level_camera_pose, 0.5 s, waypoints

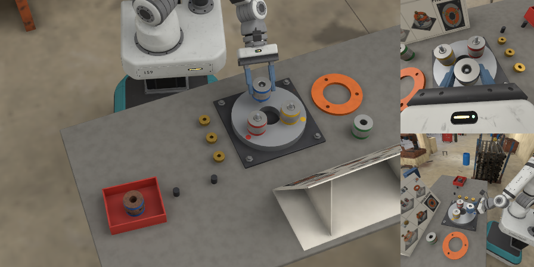R 140 1476 1154, 12 61 -79, -99 1 -15, 53. Camera 1559, -2 83 56, 100 2 0
R535869538512561421401501485053

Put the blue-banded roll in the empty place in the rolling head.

R535875539512560421401501485043
